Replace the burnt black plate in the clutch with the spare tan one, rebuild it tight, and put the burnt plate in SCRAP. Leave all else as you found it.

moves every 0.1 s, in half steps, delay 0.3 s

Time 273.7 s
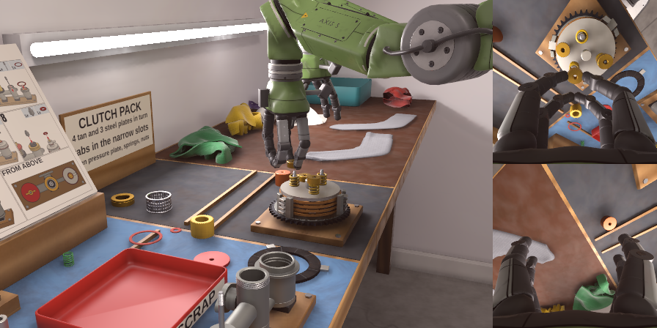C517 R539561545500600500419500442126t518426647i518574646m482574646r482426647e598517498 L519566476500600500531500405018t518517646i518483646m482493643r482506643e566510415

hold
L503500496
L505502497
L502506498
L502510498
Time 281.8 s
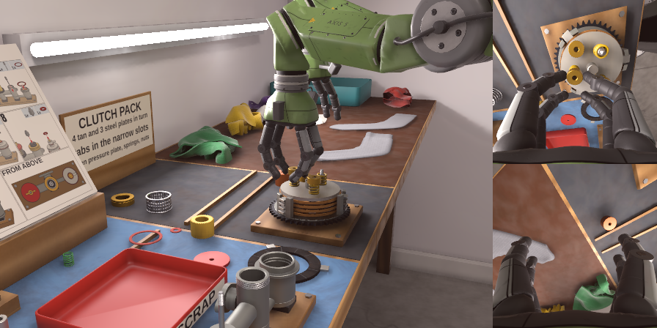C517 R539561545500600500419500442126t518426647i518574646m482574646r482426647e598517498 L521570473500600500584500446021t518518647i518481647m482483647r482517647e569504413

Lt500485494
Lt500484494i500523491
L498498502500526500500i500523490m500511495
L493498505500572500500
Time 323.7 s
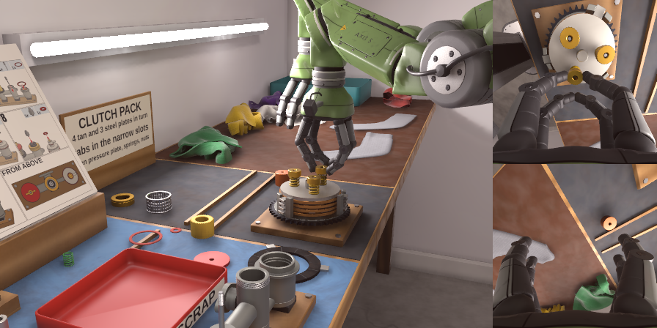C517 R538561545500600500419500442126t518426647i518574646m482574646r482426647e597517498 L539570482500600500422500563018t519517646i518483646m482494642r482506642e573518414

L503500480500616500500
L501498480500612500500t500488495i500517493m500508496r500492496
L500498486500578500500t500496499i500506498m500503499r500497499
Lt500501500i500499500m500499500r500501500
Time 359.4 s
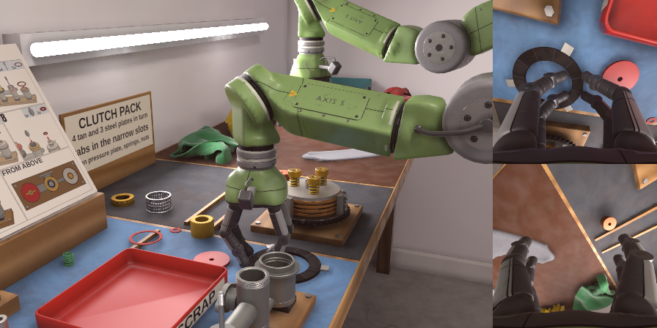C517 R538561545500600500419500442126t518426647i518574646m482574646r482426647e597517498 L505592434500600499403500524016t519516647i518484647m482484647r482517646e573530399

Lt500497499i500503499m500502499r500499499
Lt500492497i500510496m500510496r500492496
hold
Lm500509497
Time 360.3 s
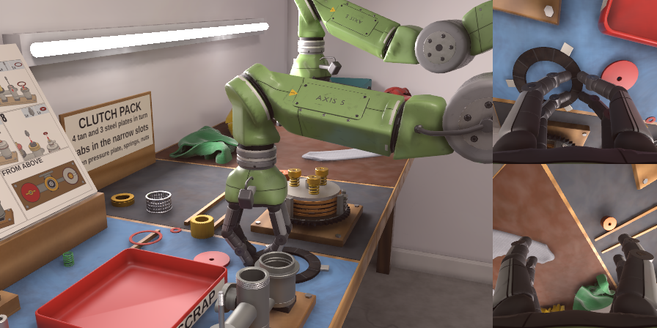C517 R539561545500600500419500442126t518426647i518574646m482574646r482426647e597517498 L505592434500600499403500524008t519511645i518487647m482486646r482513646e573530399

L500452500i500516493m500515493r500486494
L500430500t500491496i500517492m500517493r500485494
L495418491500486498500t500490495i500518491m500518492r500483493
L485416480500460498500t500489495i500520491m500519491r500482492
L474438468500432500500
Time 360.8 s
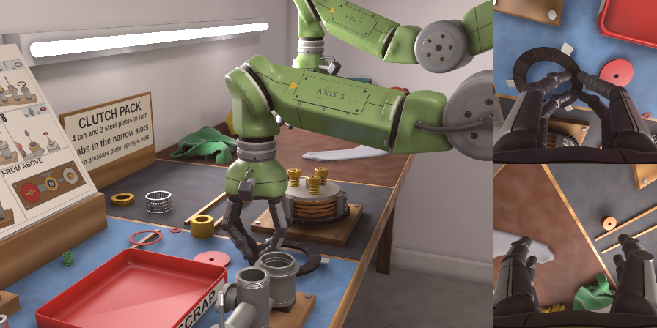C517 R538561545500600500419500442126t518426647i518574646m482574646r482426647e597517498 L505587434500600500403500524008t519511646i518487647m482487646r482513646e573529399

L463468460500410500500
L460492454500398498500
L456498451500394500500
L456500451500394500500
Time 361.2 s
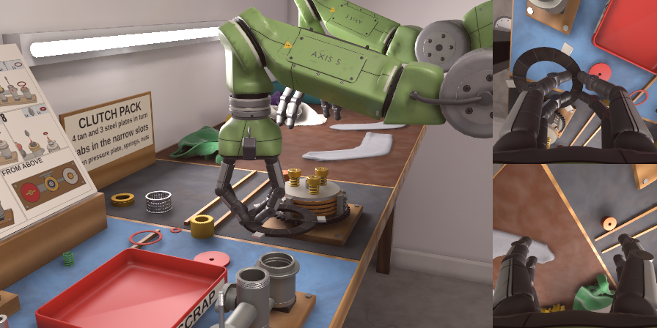C517 R539561545500600500419500442126t518426647i518574646m482574646r482426647e597517498 L502572431500600500400500498007t519511646i518487647m482487646r482514646e571522399

L458498452500394500500
L460498452498394502500
L460498452498394502500
L458498452500394502500
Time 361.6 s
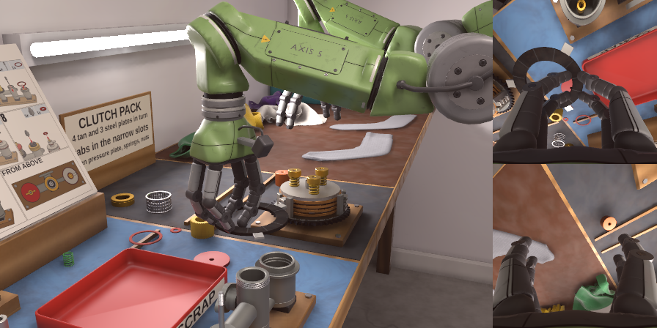C517 R538561544500600500419500442126t518426647i518574646m482574646r482426647e597517498 L493571421501600500428501430007t519511646i518487647m482487646r482514646e566518399

L458498452500394500500
L460498454500398500500
L462498456500402502500
L466498459500410502500
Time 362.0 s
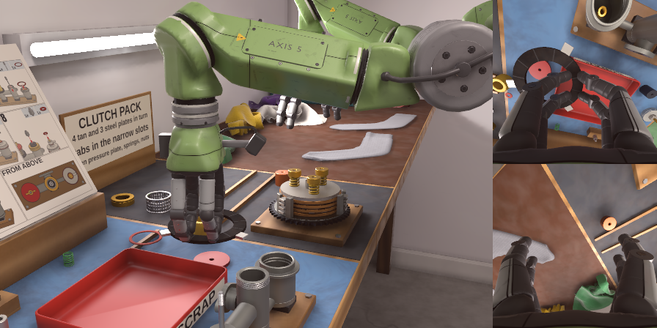C517 R538561544500600500419500442126t518426647i518574646m482574646r482426647e598517498 L484571411500600500497500400007t519511646i518487647m482487646r482514646e559514398

L471498464500420500500
L476500470500432500500
L479506475500442502500
L484514482500458502500
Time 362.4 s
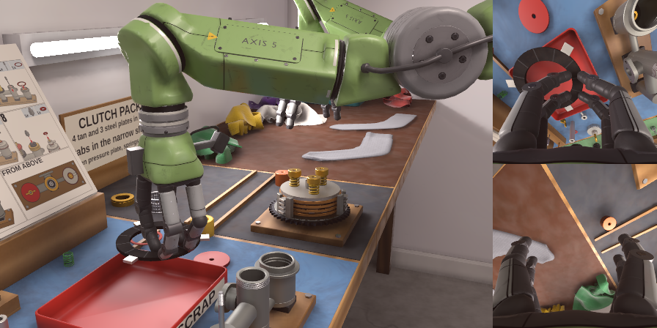C517 R538561544500600500419500442126t518426647i518574646m482574646r482426647e598517498 L475571402500600500563500422007t519511646i518487647m482487646r482514646e552510396

L493522489500476502500
L499520496
L502512498500498500500
hold
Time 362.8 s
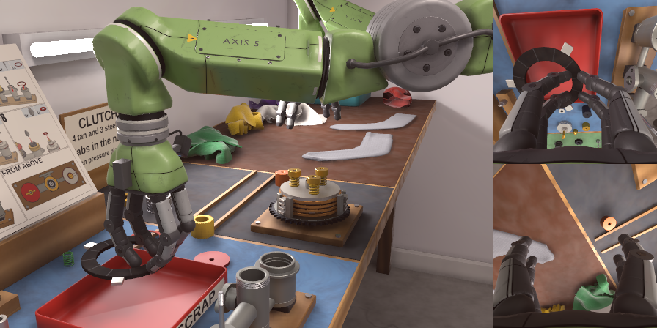C517 R538561544500600500419500442126t518426647i518574646m482574646r482426647e598517498 L471573396500600500589500455007t519511646i518487647m482487646r482514646e548508394

L502500500
hold
hold
hold
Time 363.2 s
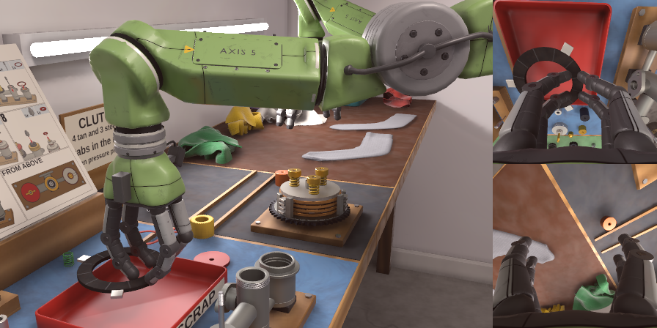C517 R538561544500600500419500442126t518426647i518574646m482574646r482426647e598517498 L470576396500600500591500459007t519511646i518487647m482487646r482514646e547509394

hold
L502512500
L502526498
L502540498
L502544500
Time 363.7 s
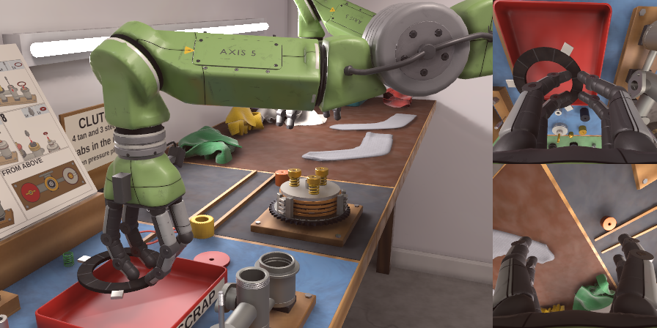C517 R538561544500600500419500442126t518426647i518574646m482574646r482426647e598517498 L470577396500600500591500459007t519511646i518487647m482487646r482514646e547510394

L502544500
L502538500
L502528498
L502518498500500502500
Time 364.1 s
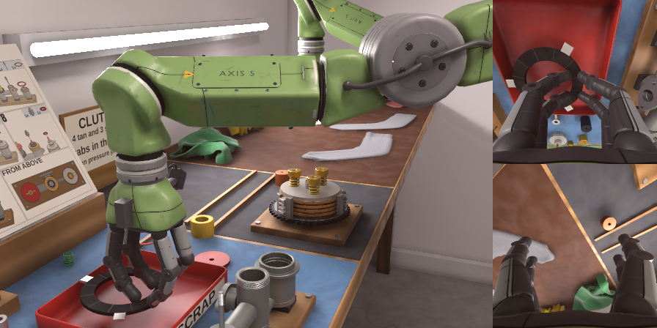C517 R538561544500600500419500442126t518426647i518574646m482574646r482426647e598517498 L470585396500600500591500459007t519511646i518487647m482487646r482514646e547512394

L502510500
hold
L502498500
hold
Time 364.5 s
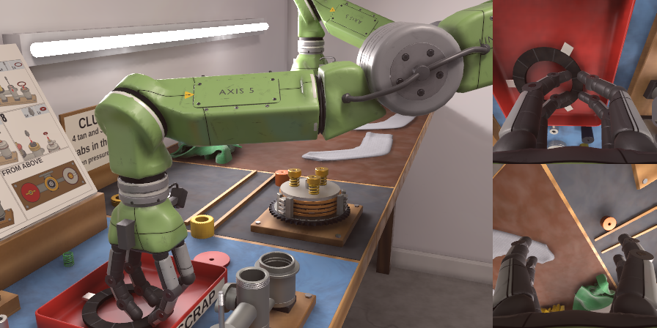C517 R538561544500600500419500442126t518426647i518574646m482574646r482426647e598517498 L470591396500600500591500459007t519511646i518487647m482487646r482514646e546515394

Li500519491
Lt500494497i500513494m500512494r500488495
Lt500504500i500500498m500500499r500500499
Lt500511501i500491500m500491500r500508500
Lt499513501i500489500m500489500r500510500
Lt499510501i500490501m500491501r500509501
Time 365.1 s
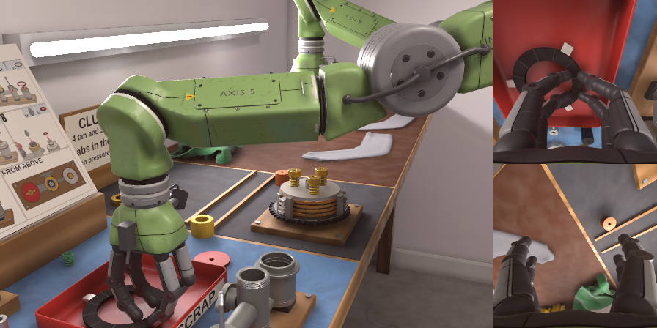C517 R538561544500600500419500442126t518426647i518574646m482574646r482426647e598517498 L470591396500600500591500459008t519511646i518487647m482487646r482514646e546515394

Lt500503501r500504501
Lt501500500i500499500
L502496498t500499500
L502480498
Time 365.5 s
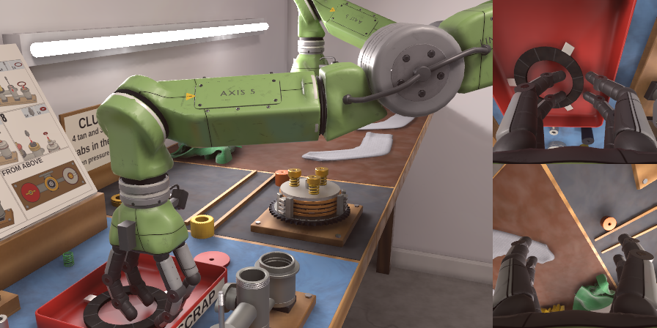C517 R538561544500600500419500442126t518426647i518574646m482574646r482426647e598517498 L470591396500600500591500459030t518524647i518478646m482477646r482523646e546515394

L502462500
L502438500
L503422508t500503500i500497500m500497500r500502500
L500420540t500508500i500492500m500492500r500508500
L497432580t500513500i500486500m500487500r500513500
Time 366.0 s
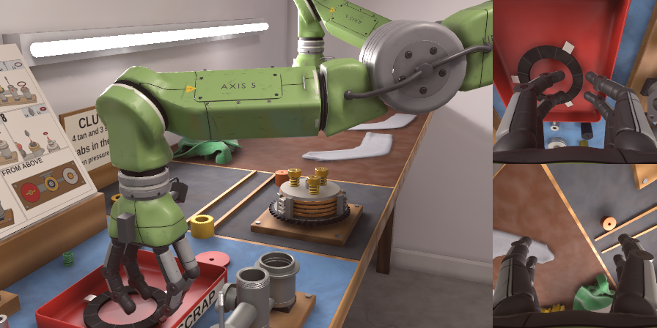C517 R538561544500600500419500442126t518426647i518574646m482574646r482426647e598517498 L470587396499600500591501459030t518523647i518477646m482477647r482523647e547514394

L496448611t500516500i500483500m500484500r500517500
L497460621t500517500i500482500m500482500r500518500
L497466621t500517500i500482500m500481500r500519500
L496468613t500517500i500482500m500481500r500518500
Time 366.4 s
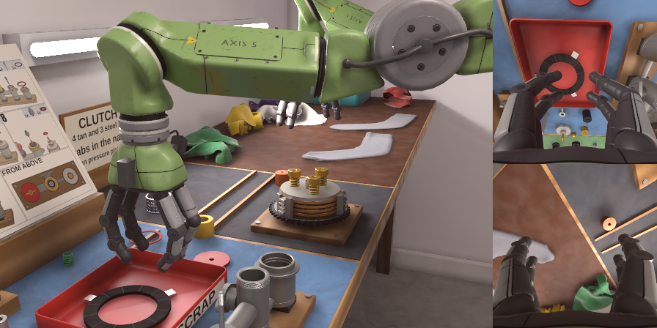C517 R539561544500600500419500442126t518426647i518574646m482574646r482426647e598517498 L470572404499600500591501459045t518531647i518470647m482470647r482530647e547507397

L498470601t500517500i500482500m500482500r500518500
L499472589t500516500i500482500m500482499r500518499
L499478575t500515499i500484499m500485499r500516499
L499482563t500510499
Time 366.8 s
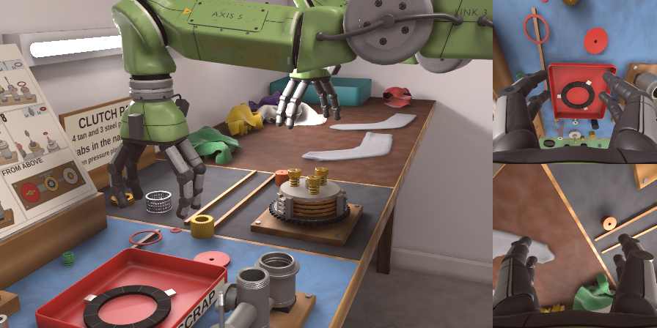C517 R538561545500600500419500442126t518426647i518574646m482574646r482426647e598517498 L468564429500600500591500459089t518553647i518448647m482447647r482553647e543502406

L499486548i500496500
L499488534
L499492518
hold
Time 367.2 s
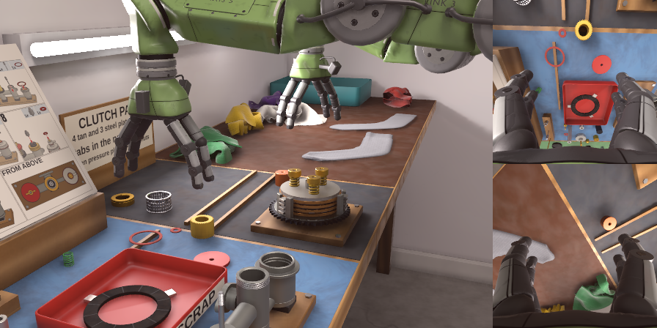C517 R538561545500600500419500442126t518426647i518574646m482574646r482426647e598517498 L468560446500600500591500459126t518573646i518427646m482427646r482573646e538497414

hold
hold
hold
hold
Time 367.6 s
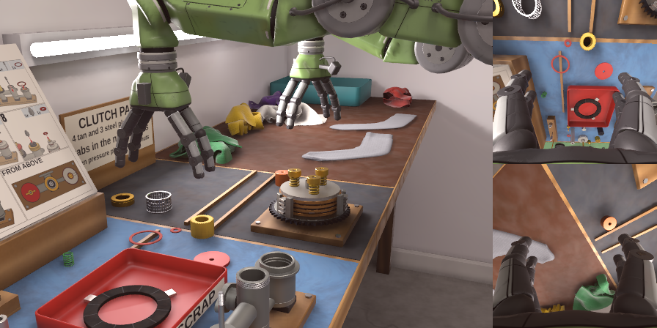C517 R538561545500600500419500442126t518426647i518574646m482574646r482426647e598517498 L467558451500600500591500459126t518574646i518426647m482426646r482574646e537495416

hold
hold
hold
hold
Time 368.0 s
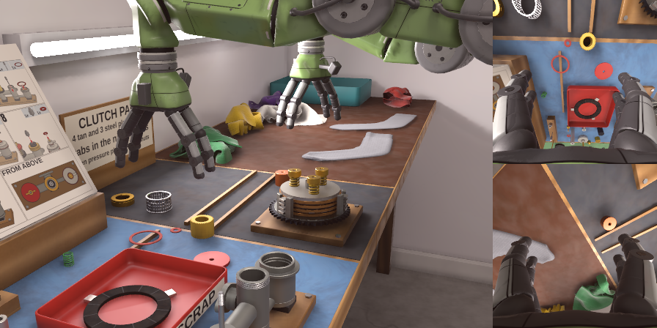C517 R538561545500600500419500442126t518426647i518574646m482574646r482426647e598517498 L467558451500600500591500459126t518574646i518426647m482426646r482574646e537495416

hold
hold
hold
hold
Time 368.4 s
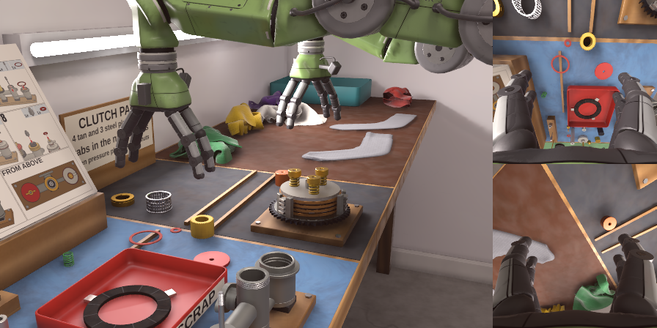C517 R538561545500600500419500442126t518426647i518574646m482574646r482426647e598517498 L467558451500600500591500459126t518574646i518426647m482426646r482574646e537495416

done
